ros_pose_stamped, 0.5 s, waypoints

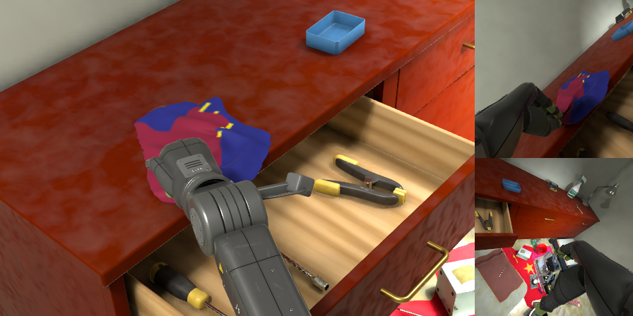R 434 51 996, 0 0 -100, 100 0 0, 96, tips 15 -12 123, 21 106 124, 4 106 125, -13 107 122, -28 104 102. L 471 699 798, 49 18 -85, -80 -29 -53, 0, tips 14 -36 125, 22 -47 125, 3 -46 125, -12 -47 121, -28 -90 109. Camera -311 634 1466, 78 0 -62, -4 -100 -5
right_pose: {position: {x: 0.4338, y: 0.0514, z: 0.9958}, orientation: {x: -0.707, y: -0.707, z: 0.001, w: 0.000}}
right_gripper: {position: 0.0960}
right_thumb: {thumb_x: 0.0149, thumb_y: -0.0119, thumb_z: 0.1231}
right_index: {index_x: 0.0211, index_y: 0.1056, index_z: 0.1242}
right_middle: {middle_x: 0.0039, middle_y: 0.1062, middle_z: 0.1253}
right_ring: {ring_x: -0.0126, ring_y: 0.1067, ring_z: 0.1216}
right_little: {little_x: -0.0282, little_y: 0.1043, little_z: 0.1022}
left_pose: {position: {x: 0.4706, y: 0.6985, z: 0.7982}, orientation: {x: -0.788, y: 0.552, z: -0.155, w: 0.226}}
left_gripper: {position: 0.0000}
left_thumb: {thumb_x: 0.0137, thumb_y: -0.0358, thumb_z: 0.1251}
left_index: {index_x: 0.0219, index_y: -0.0471, index_z: 0.1246}
left_middle: {middle_x: 0.0032, middle_y: -0.0464, middle_z: 0.1253}
left_ring: {ring_x: -0.0123, ring_y: -0.0469, ring_z: 0.1212}
left_little: {little_x: -0.0280, little_y: -0.0903, little_z: 0.1089}

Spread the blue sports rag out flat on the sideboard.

right_pose: {position: {x: 0.4338, y: 0.0513, z: 0.9959}, orientation: {x: -0.707, y: -0.707, z: 0.001, w: 0.000}}
left_pose: {position: {x: 0.4499, y: 0.6949, z: 0.7776}, orientation: {x: -0.778, y: 0.537, z: -0.182, w: 0.268}}
left_thumb: {thumb_x: 0.0163, thumb_y: -0.0528, thumb_z: 0.1194}
left_index: {index_x: 0.0202, index_y: -0.0391, index_z: 0.1216}
left_middle: {middle_x: 0.0040, middle_y: -0.0424, middle_z: 0.1231}
left_ring: {ring_x: -0.0123, ring_y: -0.0468, ring_z: 0.1211}
left_little: {little_x: -0.0277, little_y: -0.0904, little_z: 0.1090}
